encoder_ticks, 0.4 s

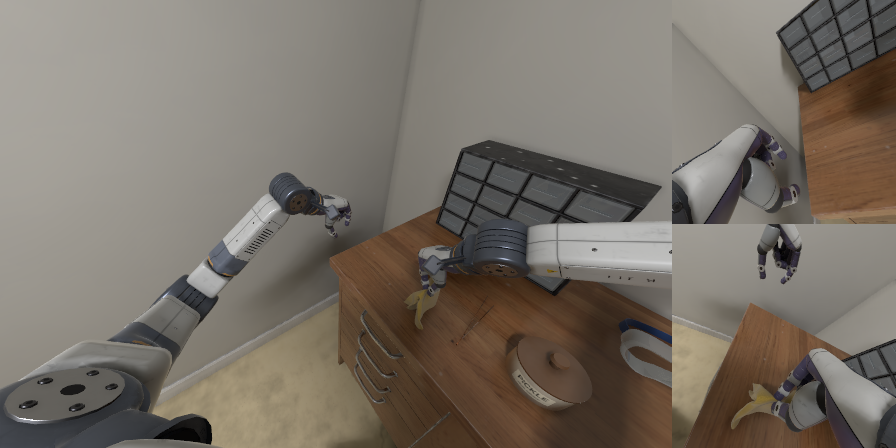R joints 118 29 -127 113 -104 37 -124, 515 -44 1015, -6 -4 -100, 80 60 -7, 0, tips 14 29 124, 18 43 123, 7 45 63, -10 43 56, -22 42 51. L joints 40 37 -23 109 46 -78 16, 609 208 1044, 17 -12 -98, -93 31 -20, 24, tips 15 -20 125, 15 -74 125, 6 -43 74, -10 -40 66, -21 -39 59. Torso joints 731. Base. Camera 130 32 1456, 73 29 -61, 37 -93 0
3393,2373,605,3331,859,2474,638,0,14,29,124,18,43,123,7,45,63,-10,43,56,-22,42,51,2504,2474,1789,3286,2568,1159,2236,24,15,-20,125,15,-74,125,6,-43,74,-10,-40,66,-21,-39,59,731,0,0,2048

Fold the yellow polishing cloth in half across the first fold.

3376,2341,619,3278,937,2498,570,0,19,64,110,24,17,106,7,45,63,-11,43,56,-21,41,52,2501,2474,1789,3283,2568,1163,2233,25,15,-20,125,14,-75,126,6,-44,73,-10,-40,66,-21,-39,59,733,0,0,2048
